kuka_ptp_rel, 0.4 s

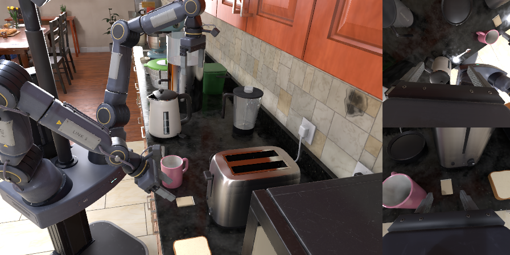R joints -27 30 -1 115 -35 4 13, 483 35 69, 49 47 -73, 68 -73 -2, 68. L joints 6 0 1 65 -22 112 -13, 342 384 359, 0 0 -100, 0 -100 0, 110. Torso joints 505. Camera 897 -505 685, -46 74 -49, 84 54 2

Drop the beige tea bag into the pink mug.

R: PTP_REL {A1 -0.59, A2 3.27, A3 -2.14, A4 -0.72, A5 -0.75, A6 -4.52, A7 -0.79}
L: PTP_REL {A1 0.01, A2 -0.06, A3 -0.01, A4 0.05, A5 0.01, A6 -0.01, A7 -0.02}
